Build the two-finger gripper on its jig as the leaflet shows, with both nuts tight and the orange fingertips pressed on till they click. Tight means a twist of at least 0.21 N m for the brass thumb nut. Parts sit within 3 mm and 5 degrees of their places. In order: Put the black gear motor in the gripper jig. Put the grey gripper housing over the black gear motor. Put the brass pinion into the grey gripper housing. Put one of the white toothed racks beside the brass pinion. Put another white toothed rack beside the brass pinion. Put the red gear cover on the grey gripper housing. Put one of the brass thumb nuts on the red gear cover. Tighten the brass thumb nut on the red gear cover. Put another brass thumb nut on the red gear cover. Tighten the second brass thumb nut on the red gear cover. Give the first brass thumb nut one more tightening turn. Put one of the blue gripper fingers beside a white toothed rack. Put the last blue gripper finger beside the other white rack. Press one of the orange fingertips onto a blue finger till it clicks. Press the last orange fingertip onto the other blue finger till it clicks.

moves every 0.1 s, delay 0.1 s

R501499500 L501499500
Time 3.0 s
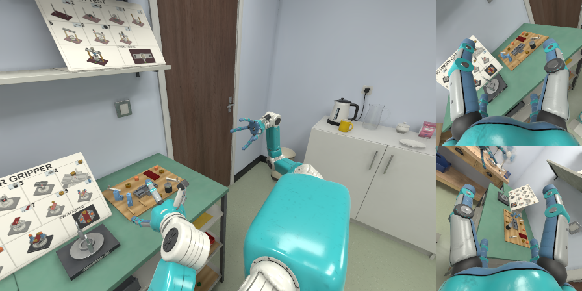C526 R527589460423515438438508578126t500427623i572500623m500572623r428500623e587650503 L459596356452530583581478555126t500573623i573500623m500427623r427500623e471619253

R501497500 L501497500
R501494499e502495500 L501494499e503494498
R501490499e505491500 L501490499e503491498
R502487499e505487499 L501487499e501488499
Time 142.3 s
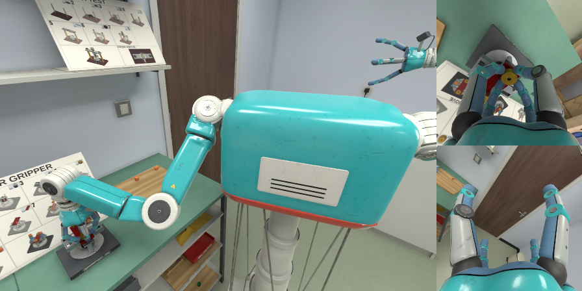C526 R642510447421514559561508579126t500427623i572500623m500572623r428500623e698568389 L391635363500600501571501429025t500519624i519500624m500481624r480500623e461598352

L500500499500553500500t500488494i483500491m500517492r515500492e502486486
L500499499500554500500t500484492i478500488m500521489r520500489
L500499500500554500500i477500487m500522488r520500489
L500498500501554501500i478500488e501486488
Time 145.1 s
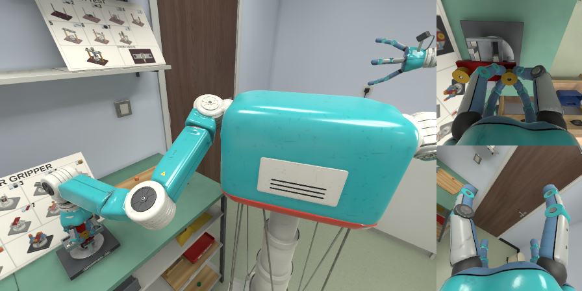C526 R642510447421515559561508579126t500427623i572500623m500572623r428500623e699568389 L391635363500600502599500511021t500517622i517500623m500483623r482500622e460581339

Lt500486493i478501488m500521489r520501490
Lt500495498i492500497m500508497r507500497
L501498499499499500500t500501500i501500500m500499500r499500500
L500498499499495500500t500502500i502500500m500498500r498500500e501504502
L500498499500475500500t500503499i503500499m500498499r497500499
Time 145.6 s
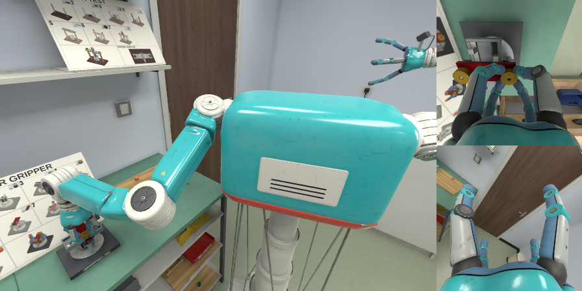C526 R642510447421514559561508579126t500427623i572500623m500572623r428500623e699568389 L391635363500600501599500514025t500519623i519500624m500480623r481500623e460582339

L500499500500455500500t500503499i502500499m500497499r497500499e502513508
L500499500500446500500r498500500
L500499500500446499500t500501500i501500500e501516511
L500499500500445499500t500501501i503500500m500498500r499500501
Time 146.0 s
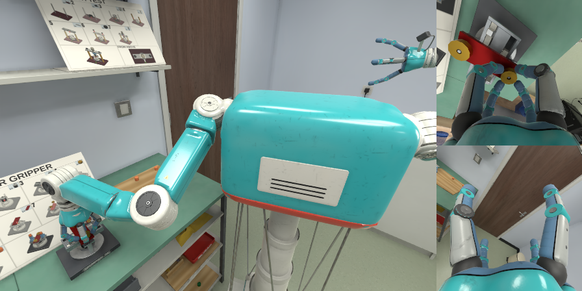C526 R642510447421514559561508579126t500427623i572500623m500572623r428500623e698568389 L391635362500600501563499578031t500522622i521500623m500478622r478500622e461588343

L500500500500445500500m500499501e501516512
L500499500500446500500t500501501m500499501r499500501
L500499501500445500500t500501500e499516514
L500499500500446500500t500501500r499500500e499510509
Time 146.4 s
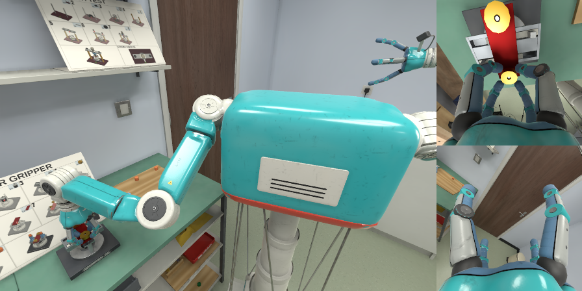C526 R642510447421514559561508579126t500427623i572500623m500572623r428500623e698568389 L391635362500600502485498599033t500523623i524500623m500476623r477500623e461595349

L500499500500445499500r499500500e500503502
L500499500499445499500
L500499500499445500500e500502502
L500499500500446500500e501498498
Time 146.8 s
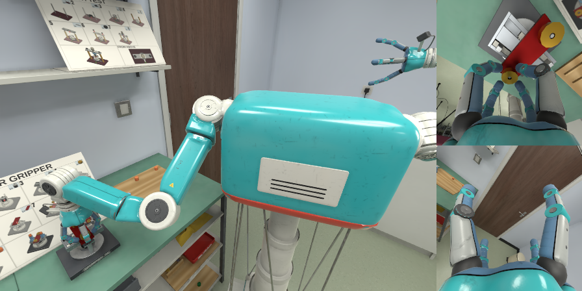C526 R642510447421514559561508579126t500427623i572500623m500572623r428500623e699568389 L391635363500600501416499554034t500524623i524500623m500476623r476500623e461596350

L500499500500445500500e500499499
L500499500500445500500e500500500
L500499500500445500500e500499499
L500499500500445499500e500498499
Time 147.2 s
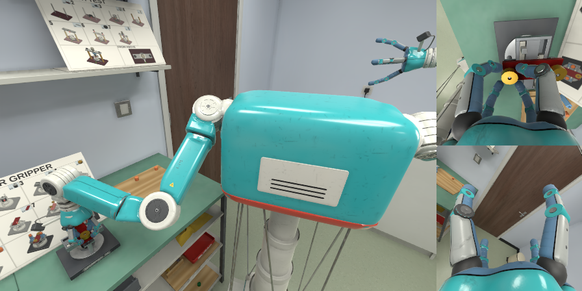C526 R642510447421514559561508579126t500427623i572500623m500572623r428500623e698568389 L391635363500600501403500474034t500524623i524500623m500476623r476500623e461596350

L500499500500445499500e499501502
L500499500500445500500e500502502
L500499500500445500500e500501500
L500499500500445500500e500500500
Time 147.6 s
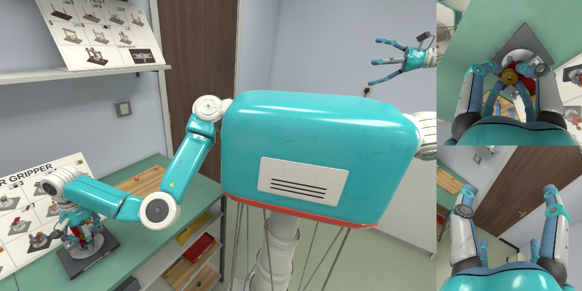C526 R642510447421514559561508579126t500427623i572500623m500572623r428500623e698568389 L392635363500600501454501411034t500524623i524500623m500476623r476500623e461596350

L500499500500445500500e500500500
L500499500500446499500e500499499
L500499500500445499500e499498498
L500499500500445500500
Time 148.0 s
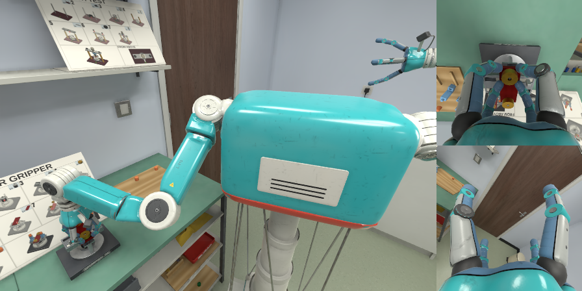C526 R642510447421514559561508579126t500427623i572500623m500572623r428500623e698568389 L392635363500600501536501407034t500524623i524500623m500476623r476500623e461596349

L500499500500449500500
L500499500500468500500
L499499500500489500500
hold
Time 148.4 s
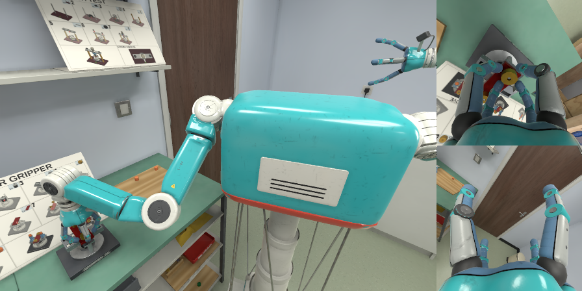C526 R642510447421515559561508579126t500427623i572500623m500572623r428500623e698568389 L391635363499600501576501435034t500524623i524500623m500476623r476500623e461599353

hold
Lt500496500i497500500m500505500r504500500
L500499500500501500500i496500500r505500500
Lt500496500i496500500m500506500
L500499500500505500500t500496500i496500500m500506500r505500500
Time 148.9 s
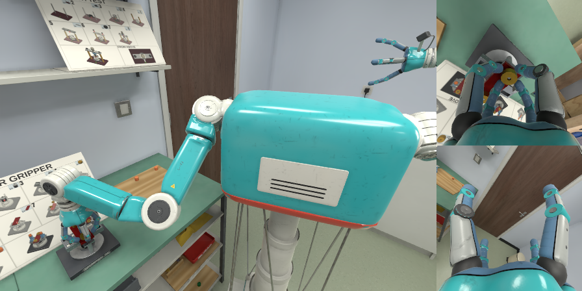C526 R642510447421514559561508579126t500427623i572500623m500572623r428500623e698568389 L391635363500600501575501434027t500520623i522500623m500480624r479500623e461599353

L500499500500524500500t500496500i496500500m500501499r505500500
L500499500500544500500t500501500i495500500m500500499r500500499
L500500500500552500500t500499500i499500500m500503499r502500499
L500500500500555500500t500491496i490500495m500515494r513500494
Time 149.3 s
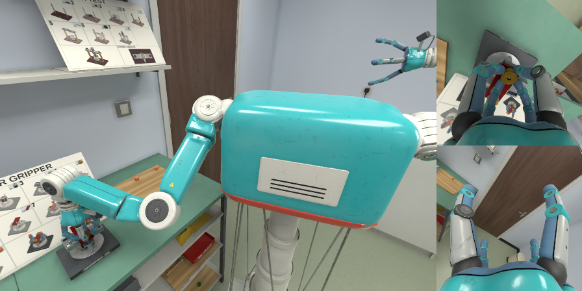C526 R642510447421514559561508579126t500427623i572500623m500572623r428500623e698568389 L391635363500600501539501408026t500519623i519500624m500480624r480500623e461593347

L500499499500554500500t500485493i481500489m500523489r522500489
L500499499500554500500t500485492i480500489m500523488r522500488e500486489
L500498499501555501500t500485492i480500489m500523487r523500488
L500498500501555500500t500483491i477500487m500526485r525500486
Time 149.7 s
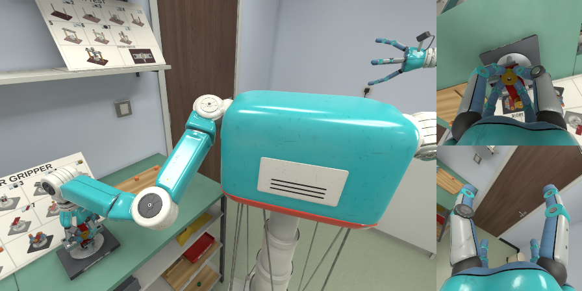C526 R642510447421514559561508579126t500427623i572500623m500572623r428500623e699568389 L391635363500600501458501409021t500518623i517500622m500483623r482500623e461586342

L501498500500555500500e500494497
L501498500500554501500t500482490i476500486m500527484r526500485e501501501
L500498500500554501500r526500484e501502501
L500498500500555500500t500484491i478500487m500524485r524500486e500499499
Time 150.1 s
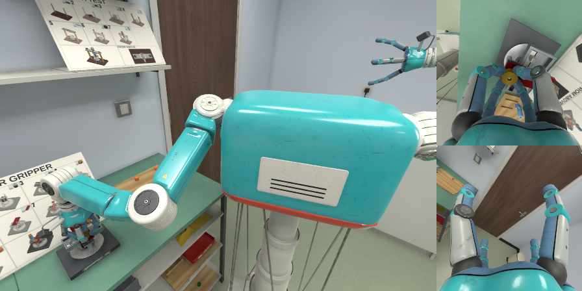C526 R642510447421515559561508579126t500427623i572500623m500572623r428500623e698568389 L391635363500600501405500470021t500517623i517500622m500483623r483500623e461585341

L500498500500555500500t500486493i482500490m500522488r521500489e500499499
L501498500500554500500e501501500
L501498500500554501500e501500500
L500498500500555501500e501502501
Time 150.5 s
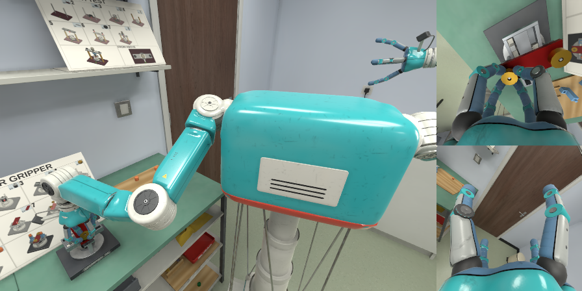C526 R642510447421515559561508579126t500427623i572500623m500572623r428500623e698568389 L391635363500600501413499550021t500518623i517500622m500483623r482500623e461584341

L501498500500555500500e500498499
L501498500500555500500e500500500
L500498500500556500500t500485492i480500489m500523487r522500488e500500500
L501498500500555500500i481500490m501522488r521500488e500500500
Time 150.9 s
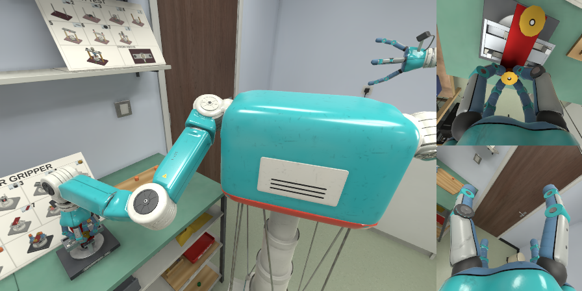C526 R642510447421515559561508579126t500427623i572500623m500572623r428500623e698568389 L391635363500600501479499598021t500518623i518500622m500483623r483500623e461585341

L501498500500555501500e501501500
L501498500500555500500i480500489m501523487r522500488e501500499
L501498500500555500500t500486493i481500490m501522488r521500489e500500500
L501498500500555500500t500485492i480500489m501523487r522500488e500498499
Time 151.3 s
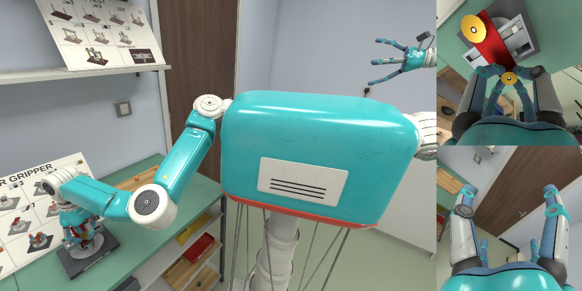C526 R642510447421514559561508579126t500427623i572500623m500572623r428500623e699568389 L391635363500600501559499581021t500518623i518500623m500483623r483500623e461585341

L501498500500555500500t500483490i477500487m501526484r525500485e500498499
L501498500500551500500t500481489i475500485m501528482r527500483e500498499
L501498499500533500500t500480489i474500484m501529481r528500482
L501498499500514500500t500481489m501530481
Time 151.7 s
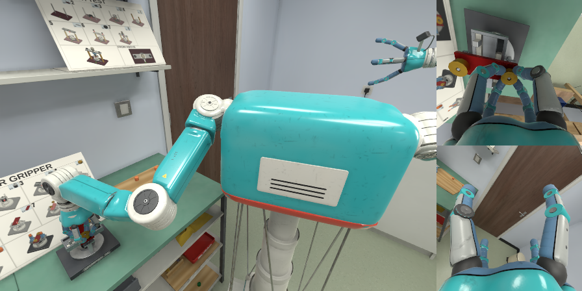C526 R642510447421515559561508579126t500427623i572500623m500572623r428500623e698568389 L391635363500600501599500517021t500517623i517500622m500483623r483500623e461584340

L501498500500504500500m501529481
hold
L501498499500500500500m501530481
hold
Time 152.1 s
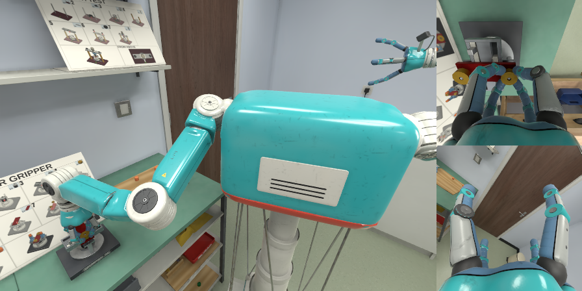C526 R642510447421515559561508579126t500427623i572500623m500572623r428500623e698568389 L391636363500600501600500510021t500517623i517500622m500483623r483500623e461583340

Lm501530481
Lt500485492i480500489m501523486r522500487
Lt500495498i493500497m500509497r508500497
L501498500500499500500t500501500i501500500m500499500r499500500
Lt500502500i502500500m500498500r498500500
L500498499500495500500t500503500i503500500m500497500r497500500
L500498499500475500500t500504500i503500500m500497500r497500500e500509505
L500499500500455500500t500503500i503500500r497500500
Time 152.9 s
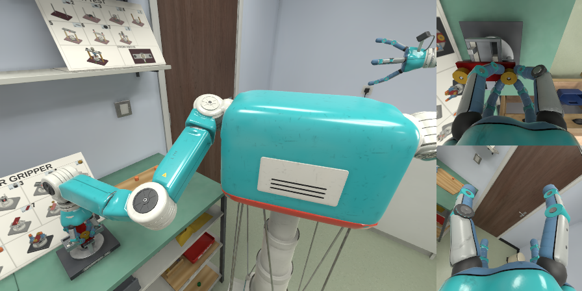C526 R642510447421514559561508579126t500427623i572500623m500572623r428500623e698568389 L391635362499600501598500518028t500520623i521500623m500479624r480500623e461585341

L500500501500447499500e501516511
L500499500500445499500t500501500m500498500r498500500
L500499500500445500500t500501500m500498499e501516512
L500499500500445500500i501500500
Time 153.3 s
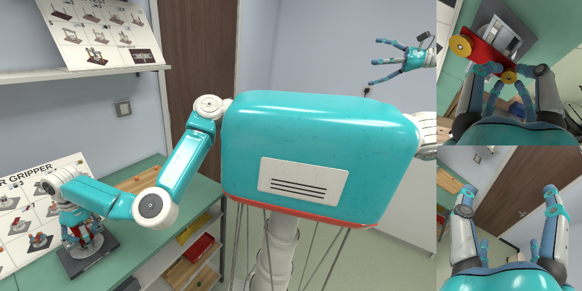C526 R642510447421515559561508579126t500427623i572500623m500572623r428500623e698568389 L391635362500600501555499584033t500523623i523500623m500477624r477500623e461591346

L500499501500445500500t500501500e500517515
L500499500500445500500e500510509
L500500500500446500500e500503503
L500499499500445500500e499502502
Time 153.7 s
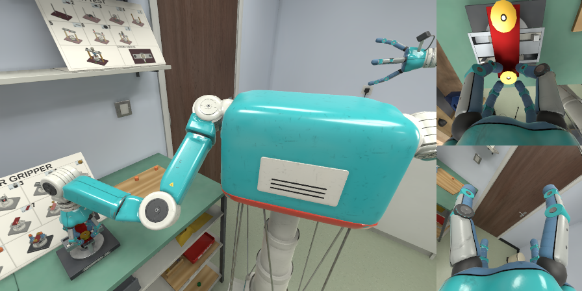C526 R642510447421515559561508579126t500427623i572500623m500572623r428500623e698568389 L392635363500600501475499597035t500524623i524500623m500476623r476500623e462596349

L500499500500444500500e499501501
L500499500500445499500e499499499
L500499500500445499500e499501501
L500499500500445500500e500501501
